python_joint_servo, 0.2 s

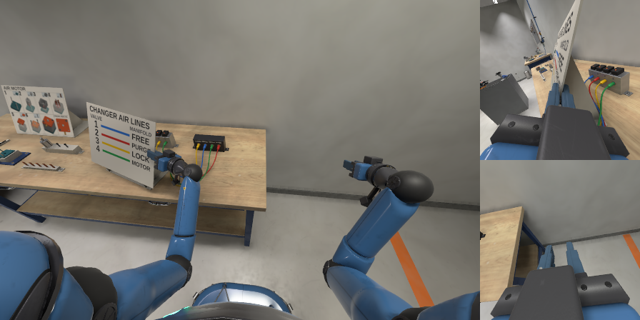R joints 27 19 137 23 -104 -11, 543 -362 240, 82 -1 -57, -1 -100 0, 27. L joints 1 11 108 -77 -69 28, 570 429 196, 40 92 0, 79 -35 -50, 7. Torso joints 557. Base. Camera 110 8 683, 68 6 -73, 9 -100 0
right.servo_j([0.479, 0.339, 2.395, 0.395, -1.807, -0.189])
right.gripper.move(0.027)
left.servo_j([0.022, 0.195, 1.893, -1.344, -1.198, 0.487])
left.gripper.move(0.007)
torso.move(0.557)
base.move(0.000, 0.000, 0.000)

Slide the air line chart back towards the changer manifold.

right.servo_j([0.481, 0.339, 2.393, 0.397, -1.806, -0.190])
left.servo_j([-0.080, 0.270, 1.787, -1.436, -1.324, 0.545])
left.gripper.move(0.000)
